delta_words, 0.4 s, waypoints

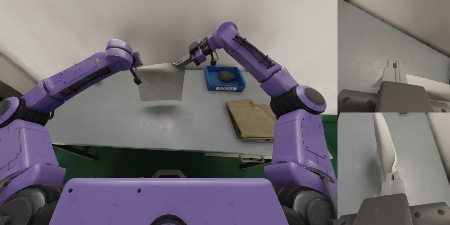R 62 348 519, -73 67 15, 0 -21 98, 3. L -169 343 510, -4 64 76, 97 -16 19, 4. Base. Head 0 57. Camera 1449, 0 84 54, 100 0 0

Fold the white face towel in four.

R right 2 down 18 near 53 tipnear 4 ccw 1 tipleft 1 close 1 L right 1 down 19 near 53 tipnear 3 ccw 2 tipleft 1 close 4 B500500500
